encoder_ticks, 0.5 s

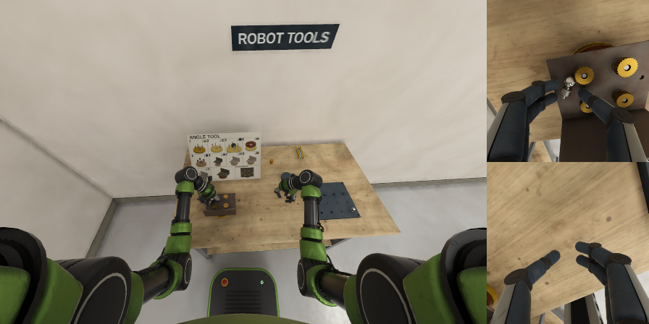R joints 9 3 101 39 -92 110, 502 -218 78, 0 0 -100, -40 -92 0, 23, tips 0 -20 146, 12 20 147, -12 20 147. L joints 4 5 97 41 -109 86, 483 178 73, 0 0 -100, -20 -98 0, 30, tips 0 24 146, 12 -22 146, -12 -23 147. Torso joints 707. Base. Head 0 52. Camera 109 0 887, 62 0 -79, 0 -100 0
2150,2079,3199,2486,1005,3296,23,0,-20,146,12,20,147,-12,20,147,2089,2109,3155,2513,805,3029,30,0,24,146,12,-22,146,-12,-23,147,707,0,0,2048,2049,2635

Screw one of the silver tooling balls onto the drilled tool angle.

2150,2079,3199,2486,1006,3296,23,0,-20,146,12,20,146,-12,20,147,2091,2115,3138,2510,811,3019,29,0,24,146,12,-23,146,-12,-23,147,707,0,0,2048,2048,2635
